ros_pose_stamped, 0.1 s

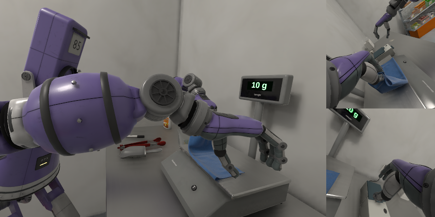R 763 -2 1137, 43 19 -88, 80 37 47, 50, tips 15 14 124, 21 79 125, 4 79 125, -12 79 122. L 635 258 1120, 12 -13 -98, -68 71 -17, 0, tips 15 -43 123, 21 -56 126, 4 -54 124, -12 -51 122. Camera 713 -319 1290, -40 90 -17, 91 41 4
right_pose: {position: {x: 0.7634, y: -0.0016, z: 1.1373}, orientation: {x: 0.525, y: 0.816, z: 0.203, w: 0.130}}
right_gripper: {position: 0.0499}
right_thumb: {thumb_x: 0.0150, thumb_y: 0.0141, thumb_z: 0.1242}
right_index: {index_x: 0.0211, index_y: 0.0789, index_z: 0.1250}
right_middle: {middle_x: 0.0041, middle_y: 0.0791, middle_z: 0.1251}
right_ring: {ring_x: -0.0124, ring_y: 0.0794, ring_z: 0.1218}
left_pose: {position: {x: 0.6354, y: 0.2584, z: 1.1204}, orientation: {x: -0.373, y: 0.923, z: -0.081, w: 0.033}}
left_gripper: {position: 0.0000}
left_thumb: {thumb_x: 0.0151, thumb_y: -0.0431, thumb_z: 0.1227}
left_index: {index_x: 0.0207, index_y: -0.0563, index_z: 0.1258}
left_middle: {middle_x: 0.0039, middle_y: -0.0543, middle_z: 0.1239}
left_ring: {ring_x: -0.0125, ring_y: -0.0512, ring_z: 0.1220}

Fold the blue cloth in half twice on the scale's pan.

right_pose: {position: {x: 0.7633, y: -0.0015, z: 1.1374}, orientation: {x: 0.525, y: 0.816, z: 0.203, w: 0.130}}
right_gripper: {position: 0.0501}
right_thumb: {thumb_x: 0.0151, thumb_y: 0.0139, thumb_z: 0.1242}
right_index: {index_x: 0.0210, index_y: 0.0790, index_z: 0.1250}
right_middle: {middle_x: 0.0041, middle_y: 0.0792, middle_z: 0.1251}
right_ring: {ring_x: -0.0124, ring_y: 0.0796, ring_z: 0.1218}
left_pose: {position: {x: 0.6391, y: 0.2542, z: 1.1193}, orientation: {x: -0.374, y: 0.924, z: -0.073, w: 0.031}}
left_thumb: {thumb_x: 0.0177, thumb_y: -0.0594, thumb_z: 0.1156}
left_index: {index_x: 0.0199, index_y: -0.0424, index_z: 0.1204}
left_middle: {middle_x: 0.0042, middle_y: -0.0522, middle_z: 0.1228}
left_ring: {ring_x: -0.0125, ring_y: -0.0502, ring_z: 0.1220}
